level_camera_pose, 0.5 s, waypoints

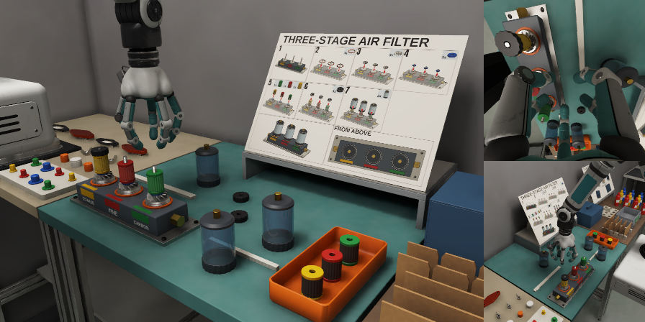R -196 247 852, -1 100 0, 98 1 -22, 57, tips 0 -37 146, 35 -11 146, 22 30 146, -21 30 146, -35 -11 146. Base. Camera 391, -1 33 94, 100 3 0
R451562463499600500598501478057t500500500i500500500m500500500r500500500l500500500 B500500500

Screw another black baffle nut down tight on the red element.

R483577463500600500585500553058m500500499r499500500
